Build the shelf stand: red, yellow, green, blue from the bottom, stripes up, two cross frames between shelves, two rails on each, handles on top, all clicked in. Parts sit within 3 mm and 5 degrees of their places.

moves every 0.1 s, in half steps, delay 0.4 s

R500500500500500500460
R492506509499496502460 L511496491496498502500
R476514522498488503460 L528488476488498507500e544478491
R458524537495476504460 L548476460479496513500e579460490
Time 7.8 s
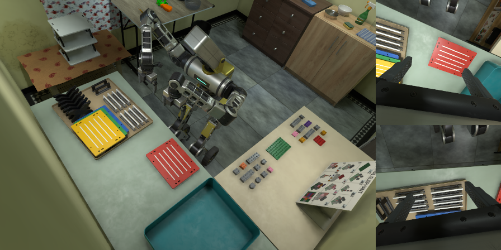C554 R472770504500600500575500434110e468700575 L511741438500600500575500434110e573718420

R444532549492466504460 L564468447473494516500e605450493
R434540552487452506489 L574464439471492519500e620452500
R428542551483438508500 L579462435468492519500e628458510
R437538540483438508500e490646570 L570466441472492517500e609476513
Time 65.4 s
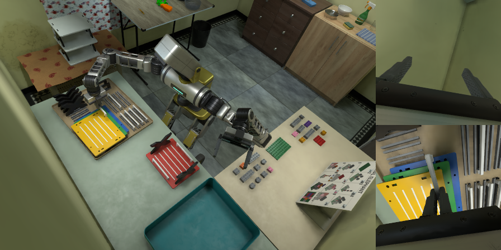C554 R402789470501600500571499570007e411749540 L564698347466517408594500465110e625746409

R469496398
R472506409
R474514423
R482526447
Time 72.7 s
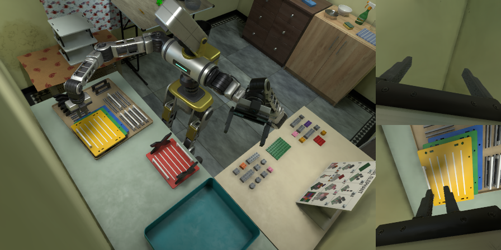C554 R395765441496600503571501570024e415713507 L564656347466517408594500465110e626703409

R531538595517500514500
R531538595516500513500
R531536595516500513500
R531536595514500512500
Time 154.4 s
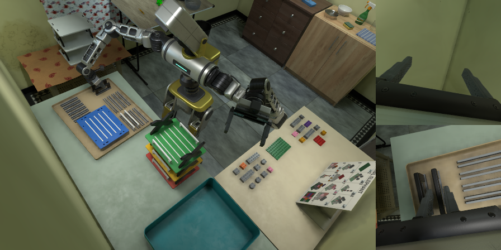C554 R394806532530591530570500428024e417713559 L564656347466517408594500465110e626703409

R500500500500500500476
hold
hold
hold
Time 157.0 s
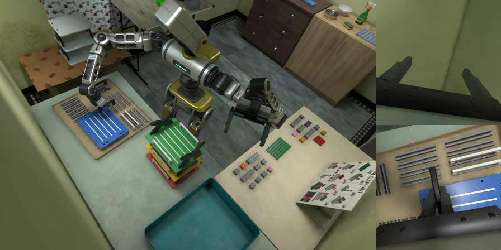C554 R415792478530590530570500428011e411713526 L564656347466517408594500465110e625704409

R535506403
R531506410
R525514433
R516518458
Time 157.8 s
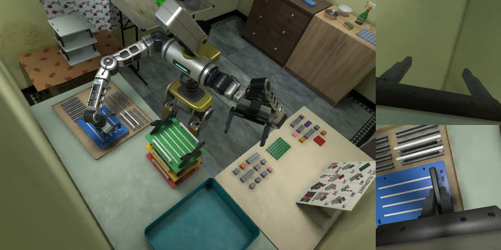C554 R429795438531590530570500428011e426721488 L564656347466517408594500465110e626703409

hold
R500508500
R500516500
R500520500
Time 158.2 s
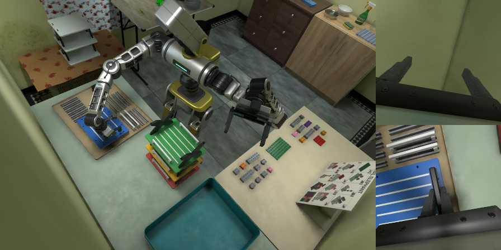C554 R430797436530591530570500428011e429722485 L564656347466517408594500465110e626703409

R498520499
R498518499
R500514500
R500512500
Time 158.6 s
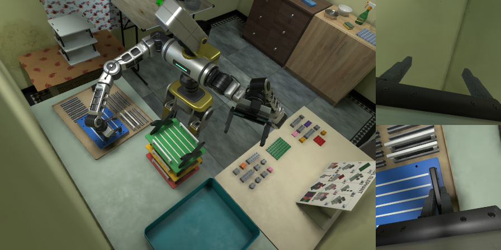C554 R430799436530591530570500428011e429724485 L564656347466517408594500465110e626703409

R500510500
R500510500
R500510500
R500510500
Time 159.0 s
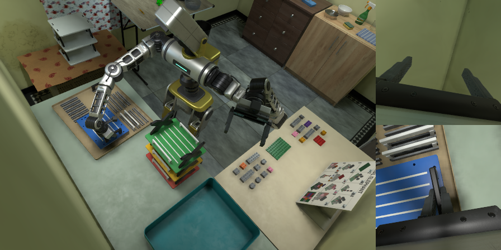C554 R430803435530591530570500428011e431726484 L564656347466517408594500465110e626703409

R500510500
hold
hold
hold
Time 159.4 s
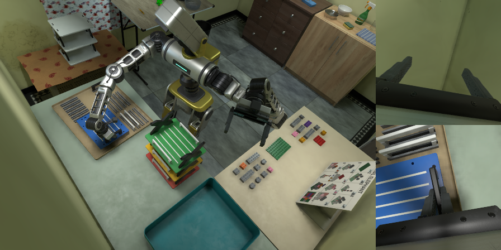C554 R430805436530591530570500428011e432727483 L564656347466517408594500465110e626703409

R498500499
hold
hold
hold
R502502501502500501514
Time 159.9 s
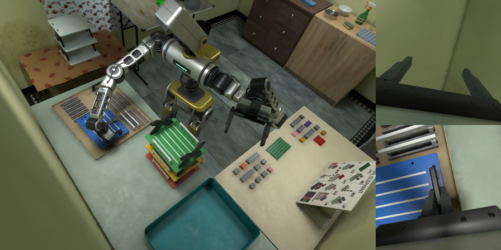C554 R430805435530591530570500428011e433728483 L564656348466517408594500465110e626703409

R502502501502500501513
R500500500500500500500
R500486500
R499466502
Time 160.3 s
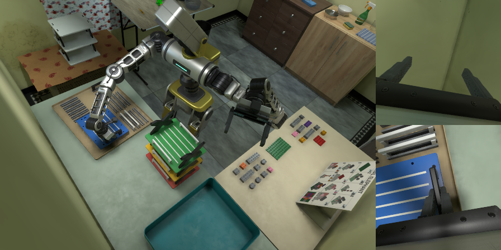C554 R430805435530591529570500428013e433728483 L564656347466517408594500465110e626703409

R502442508
R502422518
R501438534492484504500
R498470549482460512500e448458571
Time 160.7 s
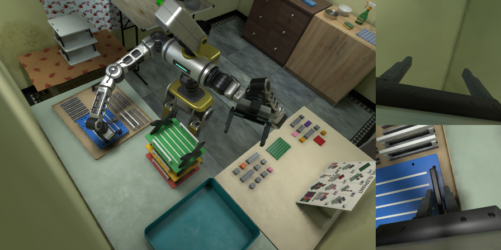C554 R430803435530591530570500428024e432727483 L564656347466517408594500465110e626703409

R498496557476446518500e455464576
R500510555472438517500e461472580
R502518552467432514500
R502520544465430510500
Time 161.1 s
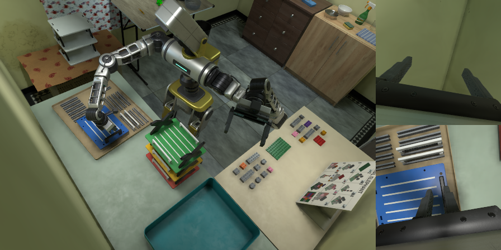C554 R430790441525593528575499434024e423719492 L564656347466517408594500465110e626703409

R503516538463430505500
R508516539462430499500
R510516540463430495500e492500603
R513516542463432490500
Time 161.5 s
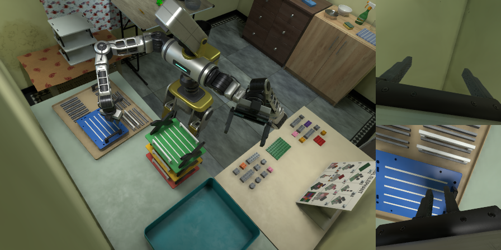C554 R430793452503599512597500476024e414713509 L564656347466517408594500465110e625704409

R514516548464434486500
R516520559468436483500
R515520560474446485500
R512516551482460488500
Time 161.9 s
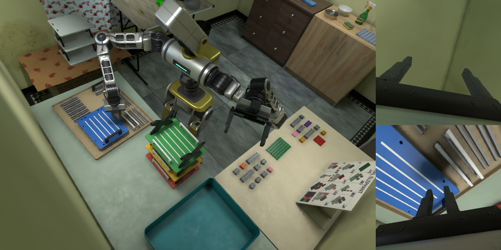C554 R432796460505599485596499527024e411713530 L564656347466517408594500465110e625703409

R507510536488476492500
R503506517
R502502504500496500500
hold
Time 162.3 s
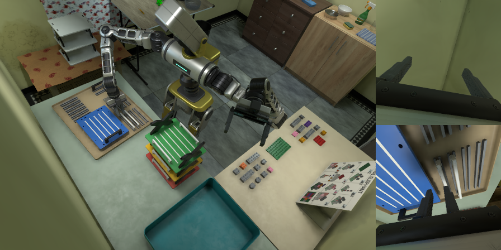C554 R435800472525592471576500565024e414715550 L564656348466517408594500465110e626703409

hold
R508508491
R517518482501500498500
R525526476
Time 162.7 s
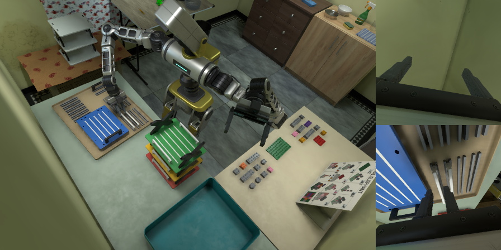C554 R435801475529591470571501570024e415715555 L564656347466517408594500465110e626703409

R526530472
R525530476e493514460
R522528478
R517526482
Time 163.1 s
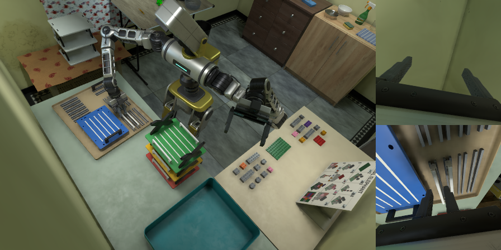C554 R438803473530591470571500570024e414716552 L564656347466517408594500465110e626703409

R513522487
R507512493
hold
R500500500
